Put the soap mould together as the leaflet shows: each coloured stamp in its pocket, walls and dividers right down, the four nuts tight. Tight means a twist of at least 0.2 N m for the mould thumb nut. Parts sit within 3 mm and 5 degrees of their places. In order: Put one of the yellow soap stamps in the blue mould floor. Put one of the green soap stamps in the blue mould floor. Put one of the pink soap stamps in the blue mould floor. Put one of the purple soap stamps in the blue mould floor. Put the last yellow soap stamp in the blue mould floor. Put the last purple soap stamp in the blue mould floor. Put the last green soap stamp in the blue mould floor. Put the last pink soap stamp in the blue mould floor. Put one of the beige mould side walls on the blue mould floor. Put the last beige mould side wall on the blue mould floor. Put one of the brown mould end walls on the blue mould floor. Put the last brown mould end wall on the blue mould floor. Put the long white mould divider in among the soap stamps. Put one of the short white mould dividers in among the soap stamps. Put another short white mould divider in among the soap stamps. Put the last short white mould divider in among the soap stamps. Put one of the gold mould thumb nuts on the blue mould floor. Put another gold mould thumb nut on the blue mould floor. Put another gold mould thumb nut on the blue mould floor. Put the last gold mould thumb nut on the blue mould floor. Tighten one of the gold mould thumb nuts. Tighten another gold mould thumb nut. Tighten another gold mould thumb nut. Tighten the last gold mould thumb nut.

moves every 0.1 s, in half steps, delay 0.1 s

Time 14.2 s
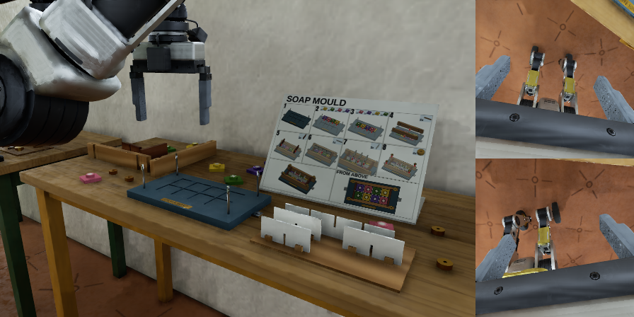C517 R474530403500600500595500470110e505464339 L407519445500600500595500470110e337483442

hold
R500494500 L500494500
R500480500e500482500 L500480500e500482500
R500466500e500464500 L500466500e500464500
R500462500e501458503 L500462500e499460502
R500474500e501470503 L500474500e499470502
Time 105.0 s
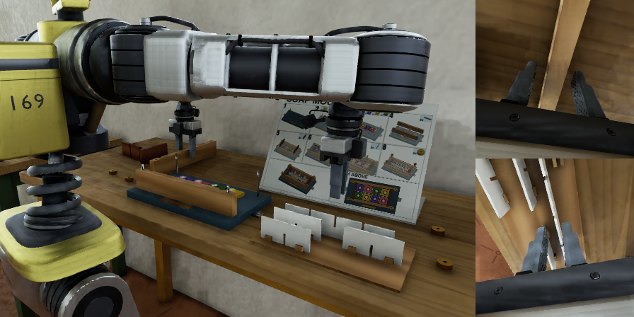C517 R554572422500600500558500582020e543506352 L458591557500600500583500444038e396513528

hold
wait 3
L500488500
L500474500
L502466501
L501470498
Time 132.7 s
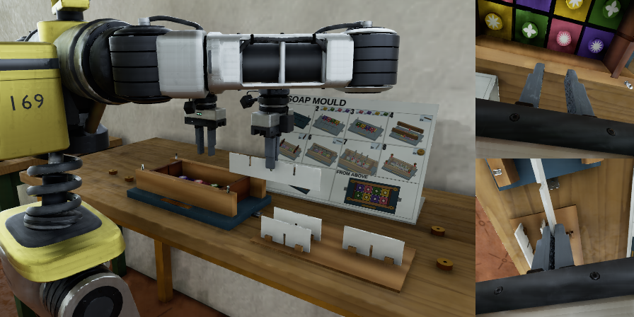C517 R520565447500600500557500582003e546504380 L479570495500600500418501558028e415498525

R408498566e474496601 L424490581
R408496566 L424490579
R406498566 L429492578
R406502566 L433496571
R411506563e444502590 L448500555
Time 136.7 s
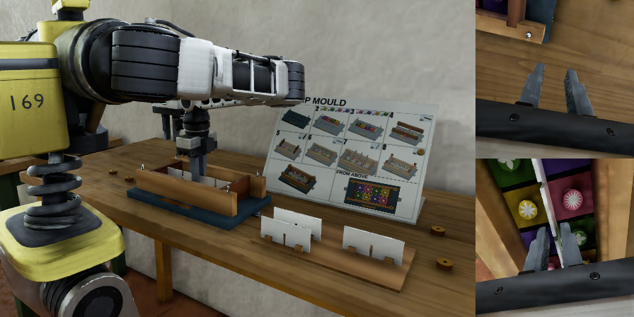C517 R477585478501600500558499582016e524516426 L451568525500600500418500558028e381499527

R500430500 Le498492499
R500428500
R500442500
R500464500
hold
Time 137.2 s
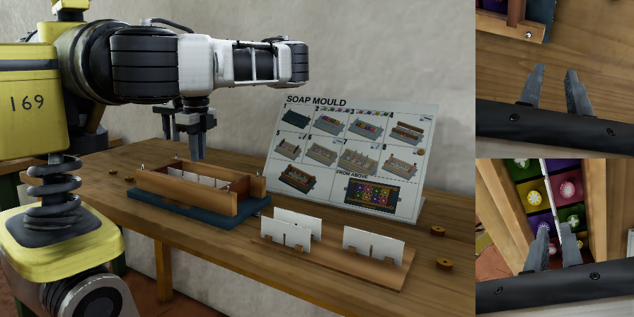C517 R477569478501600501558499582016e526506426 L451568525500600500418500558028e381498527

R500498500
hold
hold
B500500497
B500500487
B500500472
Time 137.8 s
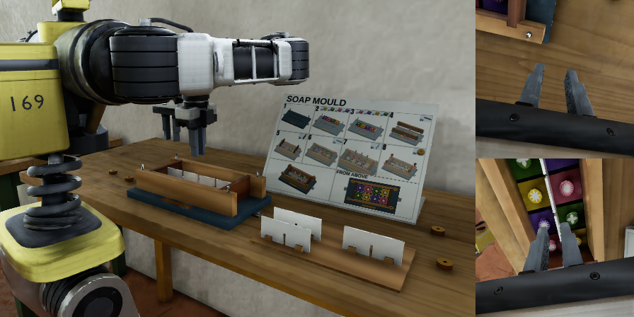C517 R477567478501600500558499582016e526506426 L452568525500600500418500558028e381498527

B500500457
R503500499 L503500499 B500500444
B500500435
L503500499 B500500429
B500500426
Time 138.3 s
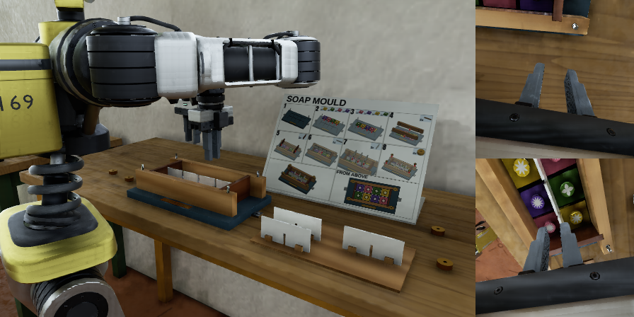C517 R490567467501600500572499569016e528506403 L474568518500600500431500572028e409498534

B500500426
B500500430
R500500500 B500500437
B500500447
B500500459
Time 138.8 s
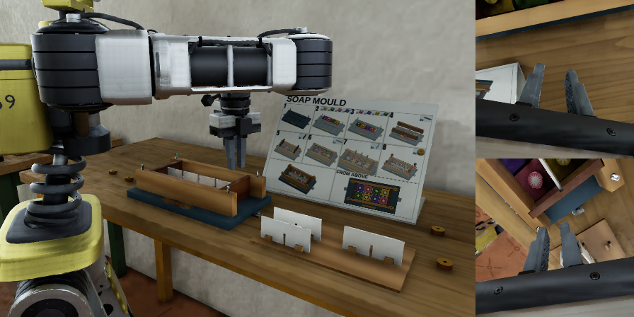C517 R503567450501600500586499550016e525506381 L500568503500600500450500587028e436498534

L497500501 B500500473
R499500502 B500500488
L497500503
hold
hold
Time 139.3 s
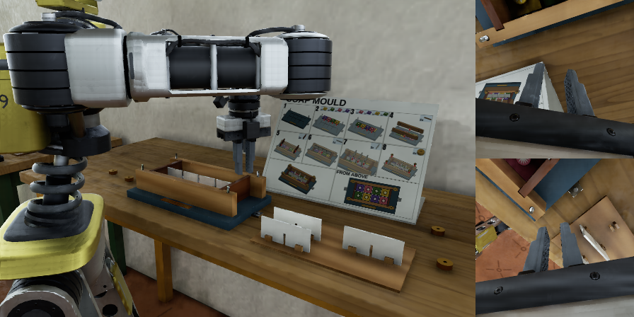C517 R506567443501600500591499543016e522506373 L507568496500600500458500591028e447499532

R500500500
hold
hold
R504500482 L505500481500506500500
R509500463500502500500 L511500457500516500500
R517498436500504500500 L521500431500526500500
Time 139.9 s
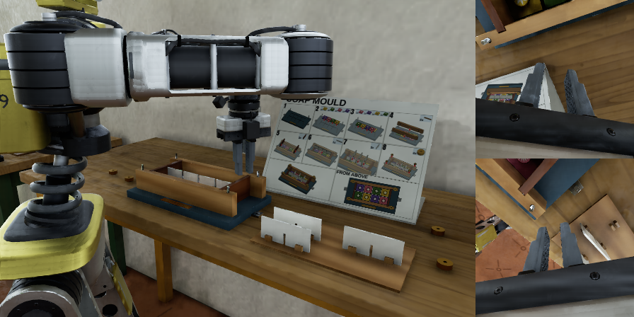C517 R507567441501600500590499543016e523506372 L508569494500600500460500592028e448498532

R521498418500506500500 L525500413500532500500
R524498406500506500500 L528500401500534500500
R525500403499506502500 L532498397500536500500e579490452
R526498401499504502500 L532498397500536500500e581488442
R524498400499504502500 L530500396500538500492
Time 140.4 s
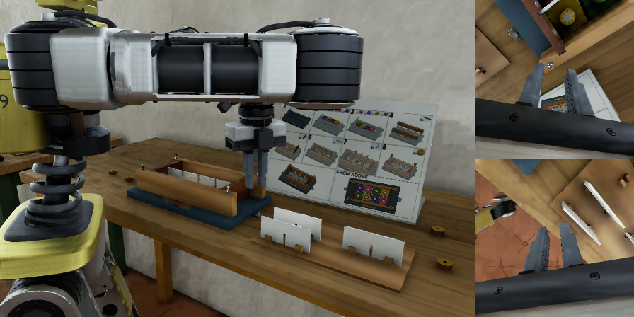C517 R513567415501600500593499538016e524505344 L515568467500600500493500600028e470497520

R524498400498506499500e478490398 L530500396500538500500
R526500401498506499500e470490397 L530500396498538499500
R526498401500506500500 L532498397498536499500
R526498401499506502500 L531500398500536500500
R526498401497506501500 L530500396501538498500
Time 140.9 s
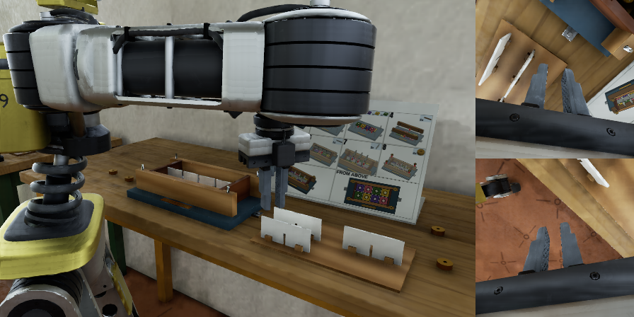C517 R518566391501600501594499533016e517504322 L522568442499600500524500597020e484497504

R526502401497506501500 L529502398499538497500
R524504406500506500500 L530506400498536499500
R521504414500504500500 L527512410498532499500
R515508435498504499500 L518518432498524499500
R511510459 L513522460501514498500
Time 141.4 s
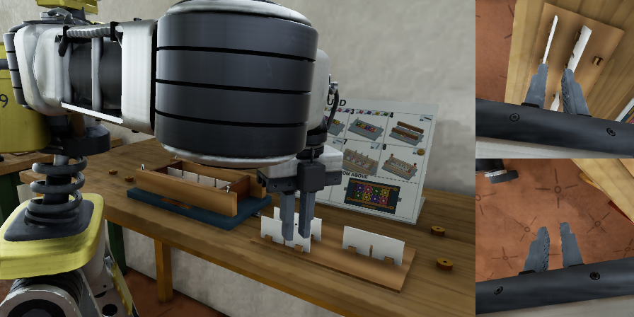C517 R524567367500600500596500529016e501505300 L529570416500600500554500584020e495501480

R504508482 L506516483501506498500
R502504494
hold
hold
hold
hold
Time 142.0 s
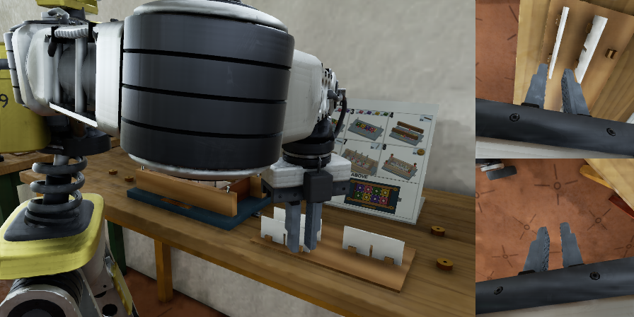C517 R525568363500600500596500528016e497506297 L530573412500600500557500582020e496503474

L502520501
L502540501
L500558500
L500562500
L499556502
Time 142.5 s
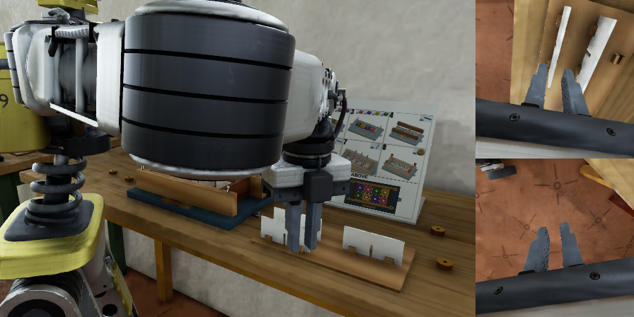C517 R525568363500600500596500528016e497506297 L530582412500600500557500582020e496507473

L500540500
L500522500
hold
hold
L500498500500500500480
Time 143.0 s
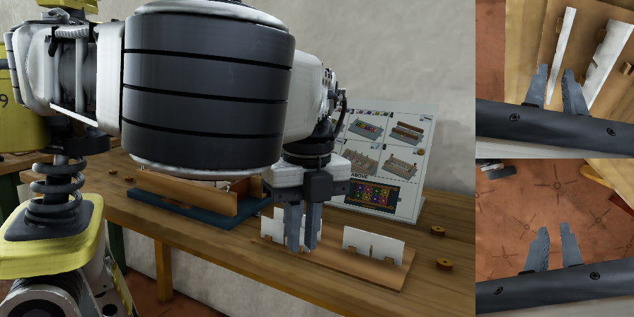C517 R525568363500600500596500528016e497506297 L530589412500600500557500582020e496512472

hold
L500500500
hold
L500498500
L500484500
L500468500
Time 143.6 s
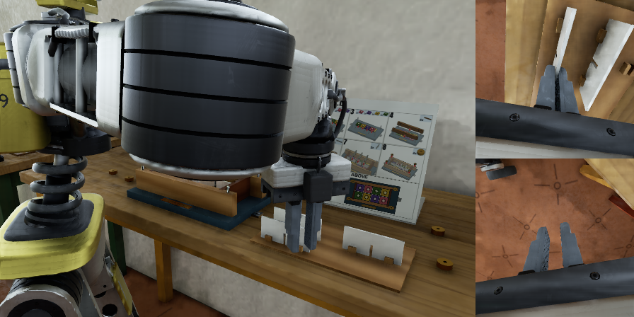C517 R525568363500600500596500528016e497506297 L530589412500600500557500582003e496512472

L500462500
L500466500
L500478500
hold
hold
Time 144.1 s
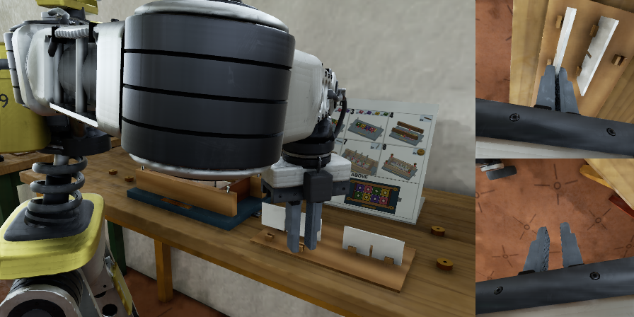C517 R525568363500600500596500528016e497506297 L530581412500600500557500582003e496508473

hold
L499482502
R501500503 L497460503500504500500
R513500511500494500500 L489438513500512500500
R528500523500488500500e528494523 L477428528499524502500
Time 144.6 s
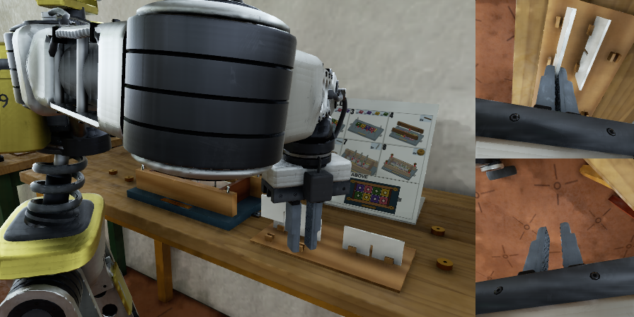C517 R525568363500600500596500528016e498506297 L530575413500600500559500581003e496505474

R547500541500480500500e544494542 L461432549499540502500
R563500555500472500500e556496557 L448448566500554500500
R573500563500468500500e557500566 L438468575500562500500
R578500567500468500504e555500571 L435482578499566502500
R578502567500466500500e551502576 L432492580501568503500
